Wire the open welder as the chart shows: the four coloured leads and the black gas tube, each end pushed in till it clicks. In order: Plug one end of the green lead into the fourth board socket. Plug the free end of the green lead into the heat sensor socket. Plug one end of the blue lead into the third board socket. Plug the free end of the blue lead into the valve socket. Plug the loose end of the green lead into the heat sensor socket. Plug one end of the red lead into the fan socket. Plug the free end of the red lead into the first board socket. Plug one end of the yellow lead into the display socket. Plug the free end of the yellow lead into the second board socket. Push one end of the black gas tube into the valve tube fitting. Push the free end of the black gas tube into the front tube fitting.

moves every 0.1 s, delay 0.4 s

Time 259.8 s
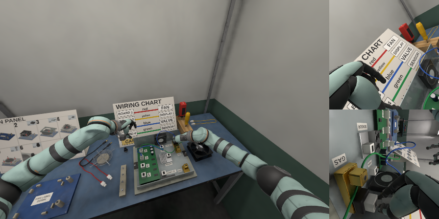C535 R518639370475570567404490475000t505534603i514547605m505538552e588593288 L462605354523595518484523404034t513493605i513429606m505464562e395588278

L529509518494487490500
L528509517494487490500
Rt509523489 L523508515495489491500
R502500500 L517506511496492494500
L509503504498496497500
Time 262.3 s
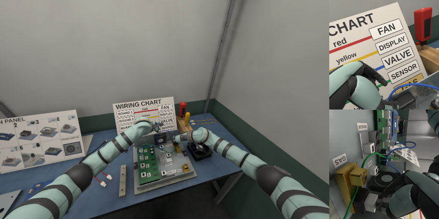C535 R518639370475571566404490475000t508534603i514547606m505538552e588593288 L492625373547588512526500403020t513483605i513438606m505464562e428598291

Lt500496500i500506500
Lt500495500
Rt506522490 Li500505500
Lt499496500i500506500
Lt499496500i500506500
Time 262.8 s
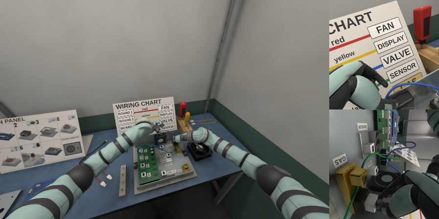C535 R518639370475571566404490475000t508534603i514547605m505538552e588593288 L493626373547588512526500403016t513481604i513441605m505464562e428599291

Lt500496500i501506500
Lt500496500i501506500
Lt500496500i501506500
Lt500496500i500505499
Lt500495500i500505499
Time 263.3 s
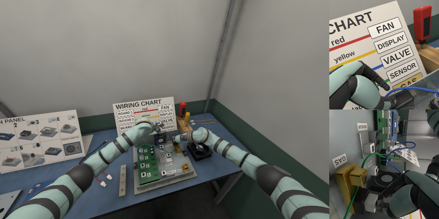C535 R518639370475571566404490475000t505535602i514547605m505538552e588593288 L493626373547588512526500403005t513474604i513450606m505464562e428599291

Lt500495500i501506498
Lt500494500
Lt500494499
Rt510520490 Lt500495498
Lt501491497i502512496m500500498
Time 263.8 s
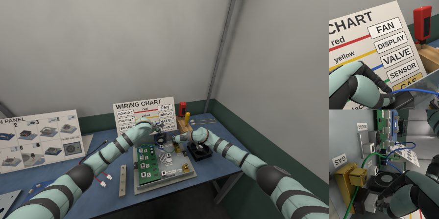C535 R518639370475571566404490475000t505535602i514547605m505538552e588593288 L493626373547588512526500403000t513470605i514457606m505464562e428599291

Lt501486495i502516494m500500497
Li502516494
R502497500 L501495500m500500497
R502494501 L501490499t499486495
R502490501 L501485498m500500497
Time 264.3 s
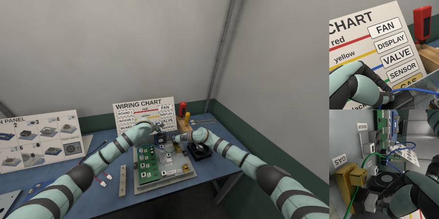C535 R518639370475571566404490475000t505535602i514547605m505538552e588593288 L493626373547588512526500403000t514468605i516457606m505463560e428599291

R501487499500500500500 L501483498
R500487496t513522491i504480489 L502481496m500500497
R499487495 L503480494
R498487494 L505479490m500500498
R498488492 L507478488m500499498
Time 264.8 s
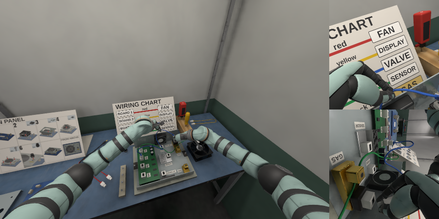C535 R518636370476571566404490476000t503534602i515542604m505538552e589591288 L493621373547588512526500404000t514466605i517458605m505463556e427597291

R498488491t515523490i504482490 L509478486
R498488491 L510478485
R498487491 L509478486e504493505
R497487490 L508477487e503492506
R498488490 L507477487
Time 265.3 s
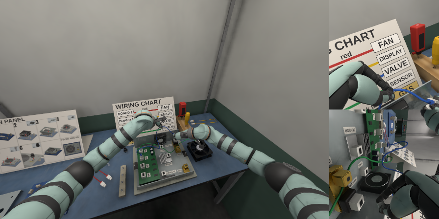C535 R518630367476571566404490476000t502534602i515542604m505538552e594588287 L496610368547588513526500404000t514466605i517458605m505463553e428596293

R498489490t516523489i504482490 L507479487500500501500
R498490491 L507481489
R498492493t513518493i503487493 L505485491
Rt505506499i501495498 L502491494
Rt500499500i500501500
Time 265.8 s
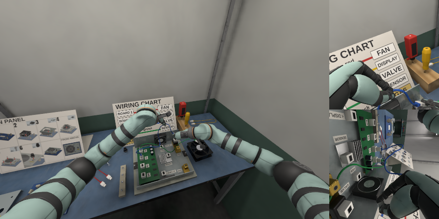C535 R517624362476571567404490476000t502534602i514542604m505538552e598585287 L501598361546588513526500404000t514466605i517458605m505462553e431593295

Rt500499500
Rt500499500i500501500
Rt501499500i500501500
Rt502495500i499505500m500500501
Rt507488501i499513500m500500502
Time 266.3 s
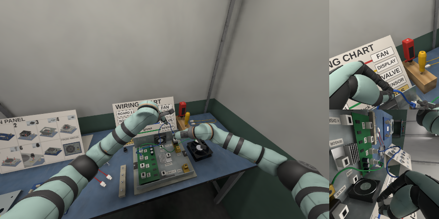C535 R517622360476571566404490476000t502531603i514544604m505538552e599584287 L502594359546588513526500404000t514466605i517458605m505462553e432592296

Rt509489501i499513500m500499506
Rt507493502i499509501m500497505
Rt504498501m500499506
Rm500500505
Rt501499500i500502500m500501503
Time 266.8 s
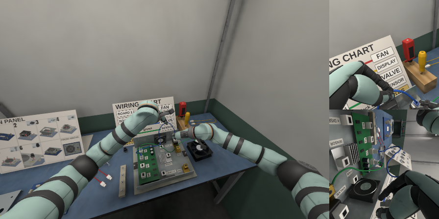C535 R517622360476571566404490476012t508522603i513555605m505537555e599584287 L502594359546588513526500404000t514466605i517458605m505462553e432592296

Rt501494500i500506500
Rm500500501
hold
hold
hold
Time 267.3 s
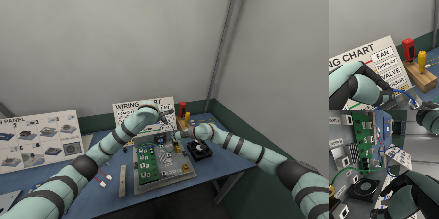C535 R517622360476571566404490476018t512518604i513561605m505536562e599584287 L502594359546588513526500404000t514466605i517458605m505462553e432592296

R499498498t500498500i500502500
R500495496
R501491493
R502489490t500498500i500502500
R503487488t500498500i500502500
R503486488t500496500i500503500
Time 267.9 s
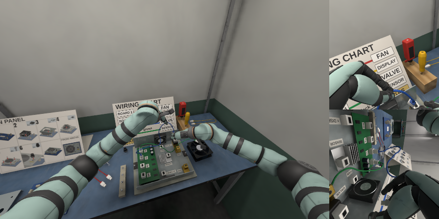C535 R517622360476571566404490476026t512513604i513566605m505536562e600584286 L502594359546588513526500404000t514466605i517458605m505462553e432592296

R503487489t500498500
R503489491t500497500i500503500
R502491493t501498500
R501494496i500501500
hold
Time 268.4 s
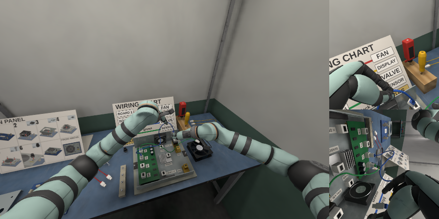C535 R518616355476571567404490476031t512509604i513569605m505536562e605580284 L502594359546588513526500404000t514466605i517458605m505462553e432592296

hold
hold
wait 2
R498499499 L499498498
hold
L499498498
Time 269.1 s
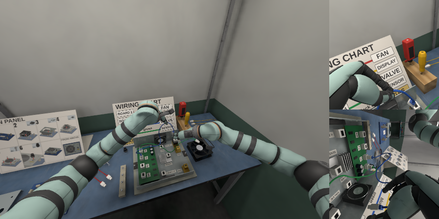C535 R519613353476571566404490476033t513508604i513571605m505536562e607579284 L502594359546588513526500404000t514466605i517458605m505462553e432592296

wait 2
R498498499502497499500t500501500
R497498501504494498500t500502500i500498500
R497499503505492497500t500506500i500495500
R497499503506490497500t500502500i500498500
R496499503507489497500t500505500i501496500
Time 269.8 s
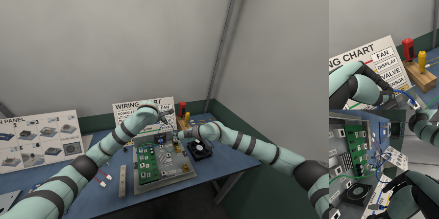C535 R519614353475570566404490475033t513508604i513571605m505536562e606579284 L502594359546588513526500404000t514466605i517458605m505462553e432592296

R496500503508489496500t500499500i500499500
R497499503507490496500t500504500i500495500
R497499503507490496500t500499500i500499500
R497500504507490496500t500501500
R496500504506491497500t500502500i500499500
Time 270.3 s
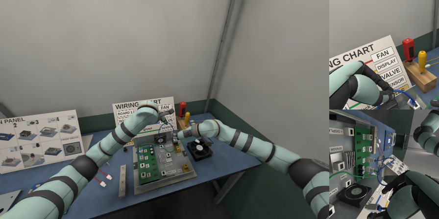C535 R517614355467564569410499457027t513512605i513567605m505536562e603579286 L502594359546588513526500404000t514466605i517458605m505462553e432592296

R496500504504493498500t500504499i500495499
R496502504503495498500t500502500i500498500
R496503505t500503500i500497500
R496504505501499499500t500510499i501490499m500500498
R496503504t500503500i500498500m500501500
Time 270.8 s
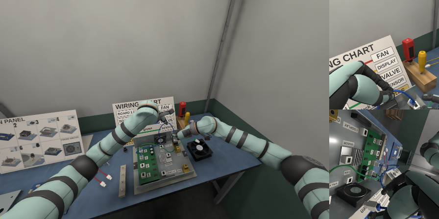C535 R515614358457558569419511442024t513514605i513564605m505536562e599580289 L502594359546588513526500404000t514466605i517458605m505462553e432592296

R496502503t500508499i501492499m500500499
Rt499498501i499503501m500500501
hold
R500498499t499500500i499500500
Rt500505500i500494500
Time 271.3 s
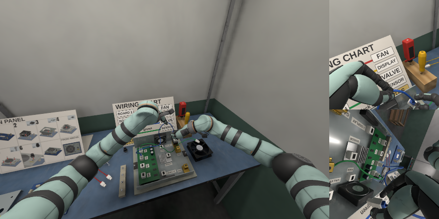C535 R513617361456557569422513439013t513521604i513557605m505537561e595580291 L502594359546588513526500404000t514466605i517458605m505462553e432592296

Rt500506500
Rt500505500i500495500
Rt500505500i500494500
Rt500505500i501494500
Ri501494500
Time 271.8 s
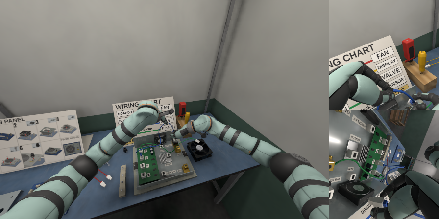C535 R513617362456557569422514439009t513523604i513554606m505536562e595580291 L502594359546588513526500404000t514466605i517458605m505462553e432592296

Rt500505498i501493497
Rt502515494i503484493m500500498
Rt503525488i505476487m500500497
Rt504527488i505476487
Ri504475487m500500497
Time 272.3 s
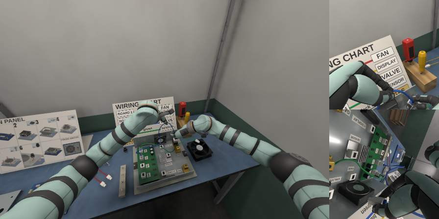C535 R513617362456557569422514439002t513528605i513549607m505536562e595580291 L502594359546588513526500404000t514466605i517458605m505462553e432592296

hold
Rm500500497
hold
R499499499500501500500 L499499500
R500500501498503501500m500500497 L498503506
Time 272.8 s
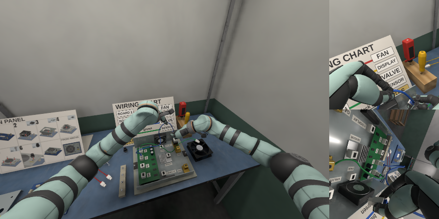C535 R513617362456557569422514439000t512529604i514547605m506536558e595580291 L502594359546588513526500404000t514466605i517458605m505462553e432592296

R501502503495506501500 L497508513
R502504504492509501500 L496513519
R502504505491511501500 L495515523
R502505506491511502500m500501499 L495516523
R503505506490512502500 L495516523501499499500
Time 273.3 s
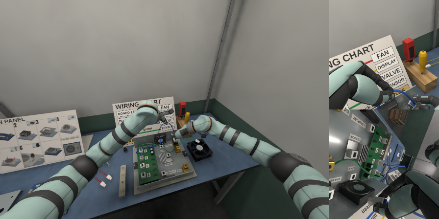C535 R513618362458559569420511442000t513529604i514547605m506537555e594581291 L501596361546588513526500404000t514466605i517458605m505462553e432592296

R503505506490512501500 L495516524
R504506507490512501500 L495516523
R503506507491511502500 L495514520
R502506506492510502500 L496510516t500487495
R502507504493509501500 L497505508t500493497i499508497m500500502
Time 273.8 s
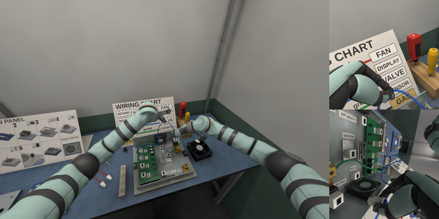C535 R515622366470570565409500459001t512529604i514547605m506537553e592580292 L499605374546588513527500404000t514466605i517458605m505462553e434590297

R502509502495507500500 Lt499496498i498503498m500501506
R502512501497505500500t508525489 L498496499t499504499i497492500m500500507
R501513500498503500500 L498494499t499498500i498495501m500500505
R501512499 L495490499t500502500i497489500m500500504
R500509498 L493487497t500500499i498494500
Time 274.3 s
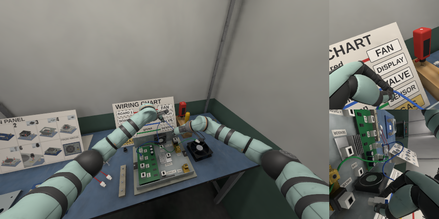C535 R517627370480579558403492478000t510530604i514548606m506538553e589581293 L498612382546588513527500404000t514468605i516459605m505463554e436589298

R499504498 L491484495t500507500i499492500
L489480493t500502500i500499500m500500501
L487477488t500506500i500495500
L486475484t500502500i500498500e482495499
L484472480t500507500i499493500
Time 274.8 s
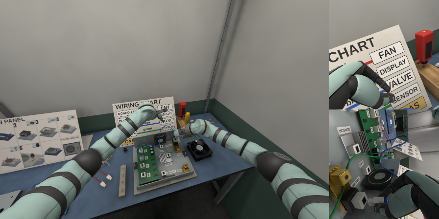C535 R517633370482581556402491481000t512530604i514548606m506538553e587584293 L495608382546588513527500404001t512470604i513450605m505463562e433588298

L483470477t501502500i500498500
L485474479t501507500i500494500
L489480483t500510500i500490500
L495488490t500514500i500486500
hold
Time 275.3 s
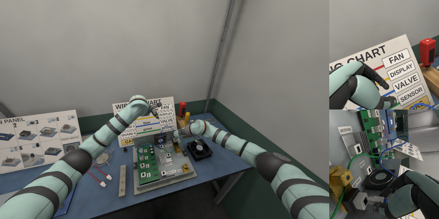C535 R517633370482581556402492481000t514530604i514548606m506538553e587584293 L488594374546587514527501404012t512478605i513444606m505463563e423586297

hold
hold
hold
R500498498
R501499498501498501500
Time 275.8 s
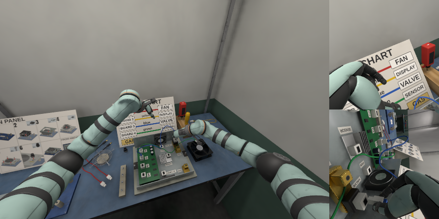C535 R517633370482581556402492481000t514530604i514548606m506538553e587584293 L484588369546588514527501404032t513491605i513430606m505463563e420585297

R502500499504495501500
R502500500504495501500
hold
R500499498
hold
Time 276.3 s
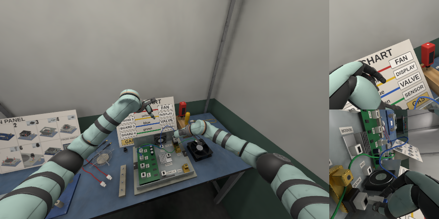C535 R518634370480579558403491478000t514530604i514548606m506538553e587585292 L484588369546588513527500404034t513493605i513429606m505463563e420585297

hold
R500498499
R500498499501499500500
R500499499502498499500
R499500499502498499500
R499500499502499499500
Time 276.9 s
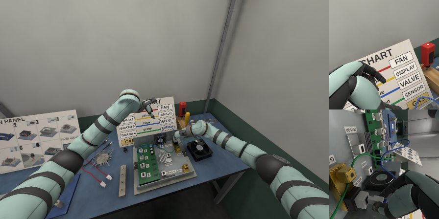C535 R518634370478578558403491475000t514530604i514548606m506538553e587586292 L484588369546588513527500404034t513493605i513429606m505463563e420585297

R500500499
R500501499
R500502498
R500503499
R500504500
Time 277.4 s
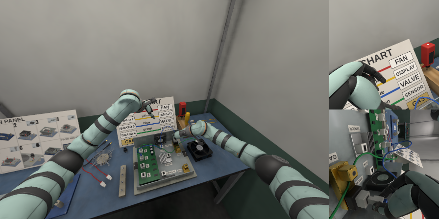C535 R518635371478577560404493473000t514530604i514548606m506538553e586586292 L484588369546588513527500404034t513493605i513429606m505463563e420585297

R500504500
hold
R500504500
hold
hold
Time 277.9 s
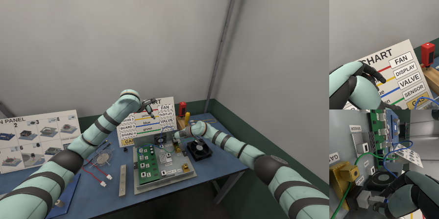C535 R518635371477577560404493473000t513530604i514548606m506538553e586587293 L484588369546588513527500404034t513493605i513429606m505463563e421585297

R501501499
R501499499
R500497500
R501496500
R501496498
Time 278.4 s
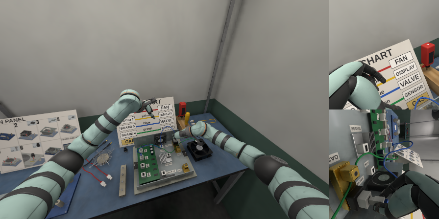C535 R518635371478577560404493473000t513530604i514548606m506538553e586586293 L484588369546588513527500404034t513493605i513429606m505463563e421585297

R500496497
hold
hold
hold
R500500499
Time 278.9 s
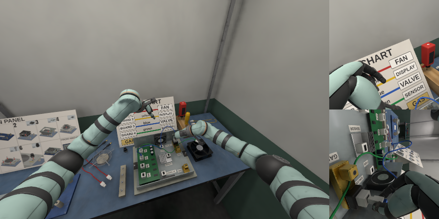C535 R518634371478577560404493473000t514530604i514548606m506538553e587586292 L484588369546588513527500404034t513493605i513429606m505463563e420585296

R500501498
R500502498
R500502498
R499503498
R499503499
hold
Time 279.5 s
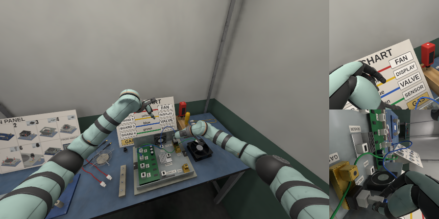C535 R518635370478577560404493473000t515530604i514548606m506538553e587586292 L484588369546588513527500404034t513493605i513429606m505463563e420585296

hold
R499500500
R499499500
R499499499
R498499499
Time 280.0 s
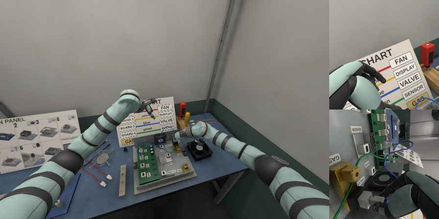C535 R518636371478577560404493473000t514530604i514548606m506538553e586587292 L484588369546588513527500404034t513493605i513429606m505463563e420585297

R498500499
hold
R498501498
R498502498
R499502499
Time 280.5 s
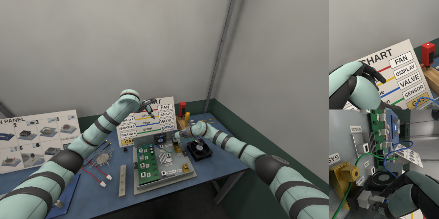C535 R518635371478577560404493473000t514530604i514548606m506538553e586586292 L484588369546588513527500404034t513493605i513429606m505463563e420585297

R500502499
hold
hold
R499503499
R499505499
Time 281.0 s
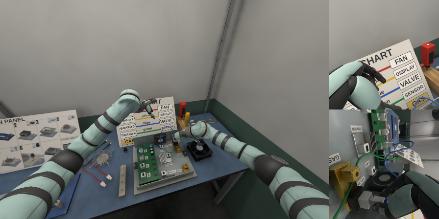C535 R518636371478577560404493473000t513530604i514548606m506538553e586587292 L484588369546588513527500404034t513493605i513429606m505463563e420585297

R500505498
R500506498
R500508499
R499507499
R499506499
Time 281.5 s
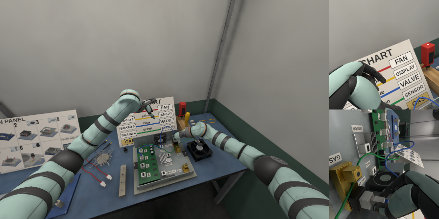C535 R518637371478577560404493473000t512530604i514548606m506538553e586587292 L484588369546588513527500404034t513493605i513429606m505463563e420585297

hold
R499502500
R499499500
hold
R499500499
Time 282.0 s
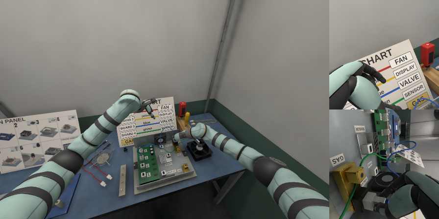C535 R518638371477576560404493473000t511530604i514548606m506538553e585588292 L484588369546588513527501404034t513493605i513429606m505463563e420585297

hold
hold
R499498499
R499496499
R499495499
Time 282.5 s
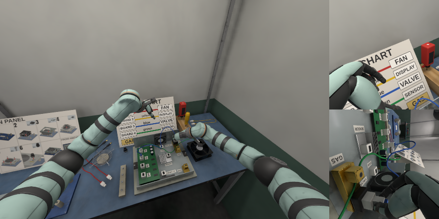C535 R518638371478577560404493473000t513530604i514548606m506538553e586587292 L484588369546588513527500404034t513493605i513429606m505463563e420585297

R499494498
hold
hold
R499496498 L501484496499499501500
R500497498 L503469495497496503500
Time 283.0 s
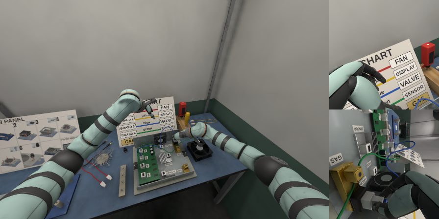C535 R518637370478577560404493473001t515529604i514548606m506538553e586587291 L484588369546588513527500404034t513493605i513429606m505463563e420585296

R500498498 L504459494496494506500
R500499498t502520492i503481491 L505453493496493508500
Rt501507498i501493498 L507456492495492510500
R499499498t500499500i500501500 L508466491495490513500
Rt501499500 L508481490497490515500
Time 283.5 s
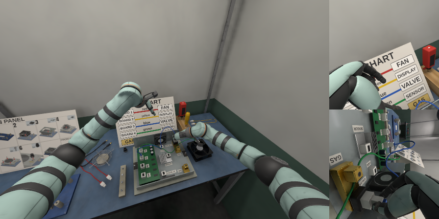C535 R518637370478577560404493473001t515529604i514547605m506538553e586587291 L485577368541590512532498405034t513493605i513429606m505463563e424576301

R500498498t501501500 L508497489498492516500e516472505
R501495495t501501500 L508514490499493517500e510476503
R502492490t501498500i500502500 L508527490500494516500e509481502
R505487483t500492499i500509499m500499502 L507539490501496515500e508491501
R508482478t499498499i500505499m500499504 L505546491502497514500e509506500
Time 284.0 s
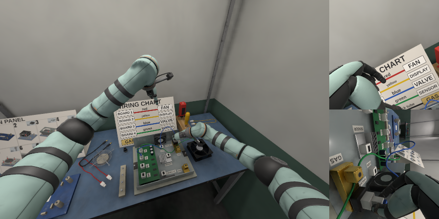C535 R518637370478577560404493473004t515527605i514549606m506538553e586587292 L489564363516598510548502412034t513493605i513429606m505463563e434556307

R510480476t498495500i499507500m500500505 L505550492502498512500
R512479476m500500505 L505550493502499509500
R517477478t499492500i499508500m500500505 L504542494502500507500
R522475480t499488500i499512500 L503532496502500505500
R527472481t500488500i500511500m500500503 L501517497
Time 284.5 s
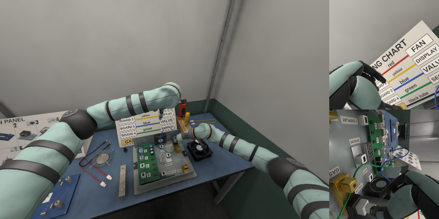C535 R521630361478577560404493473011t514522604i514556605m506537557e598583288 L491587360487598513552518417034t513493605i513429606m505463563e439555308

R529471483t500492500 L499504498
R526474485t500496500i500503500 L499499498500500500500
R521480489
R512488494
L498498499
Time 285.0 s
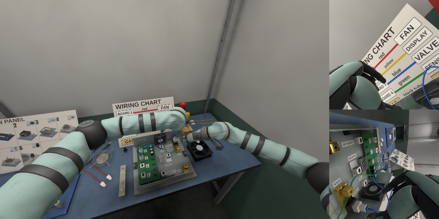C535 R534617351478577560404493473032t513509605i513570605m506536562e614574279 L493601358479597516551524417034t513493605i513429606m505463563e443563307

hold
hold
B500499499
B503492489
B509480472
